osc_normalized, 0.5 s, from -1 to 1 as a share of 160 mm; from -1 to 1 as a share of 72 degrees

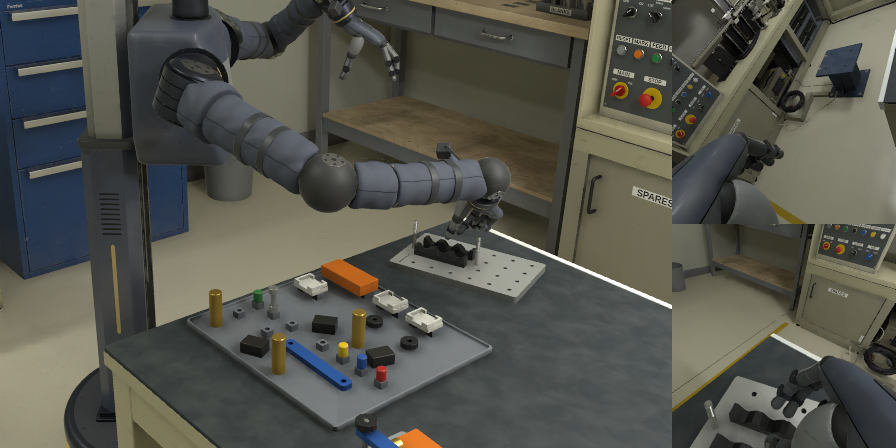R 573 -168 73, -39 27 -88, 56 83 0, 23, tips 14 28 124, 24 66 126, 7 66 125, -10 40 63, -22 40 56. L 423 294 256, 0 0 -100, -100 0 0, 96, tips 15 12 123, 21 -106 124, 4 -106 125, -12 -107 122, -28 -104 102. Base. Camera 274 -1794 802, 4 91 -41, 100 -3 3

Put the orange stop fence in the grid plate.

[-0.172, -0.104, 0.044, 0.000, 0.000, 0.000, 0.52, 0.000, 0.000, 0.000, 0.000, 0.000, 0.000, 0.000, 0.000, 0.000, 0.000, -0.002, 0.007, 0.005, -0.006, 0.011, 0.000, 0.000, 0.000, 0.000, 0.000, 0.000, -1.00, 0.000, 0.000, 0.000, 0.000, 0.000, 0.000, 0.000, 0.000, 0.000, 0.000, 0.000, 0.000, 0.000, 0.000, 0.000, 0.000, 0.000, 0.000]
